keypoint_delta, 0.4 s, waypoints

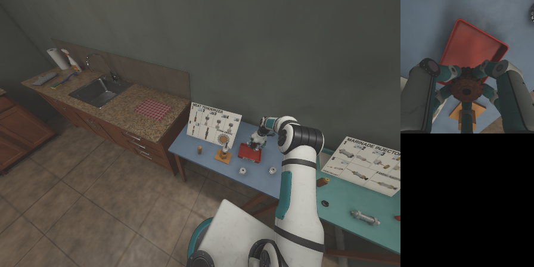R 411 856 552, 0 100 -1, -73 -1 -69, 42, tips 0 -28 145, 26 -8 144, 17 23 145, -18 24 146, -28 -9 145. Base. Camera 982, 0 79 62, 100 0 0

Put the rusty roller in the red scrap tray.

R528518504491500489509500511t500530481i464512474m473469470r526465468l541512469 B500500500
